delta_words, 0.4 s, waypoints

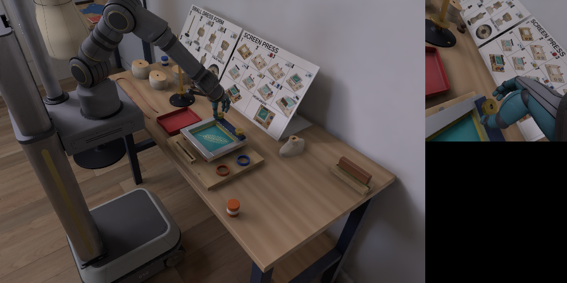R 27 681 983, 1 100 0, 53 -1 85, 43, tips 13 11 104, 18 67 105, 4 67 105. Base. Camera 762, 0 64 77, 100 0 0

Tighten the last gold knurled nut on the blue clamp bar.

R left 2 down 1 near 4 tipnear 1 ccw 64 close 10t500505500i500495500m500496500 B500500500
